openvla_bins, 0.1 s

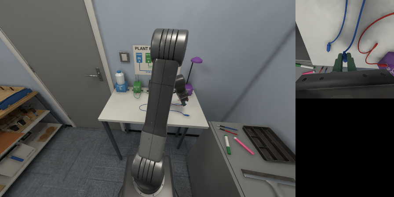R 276 41 798, 36 67 65, -15 -64 75, 11. Base. Head 1 41. Camera 1505, 0 -76 -65

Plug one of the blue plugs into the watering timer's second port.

117 122 130 128 110 113 1 128 128 128 128 128
